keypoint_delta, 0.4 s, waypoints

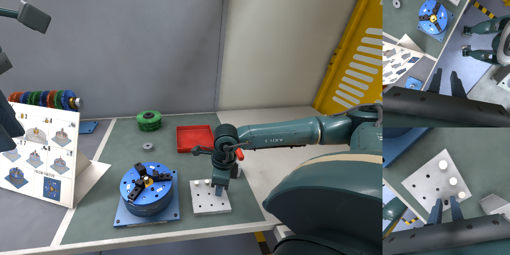R 91 488 356, 0 100 0, 23 0 97, 20. L -248 141 187, 0 100 0, 37 0 -93, 22. Base. Head -37 34. Camera 521, 0 57 82, 100 0 0

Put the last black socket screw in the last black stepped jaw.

R500500500505500519496500481 L500500500 B500500500
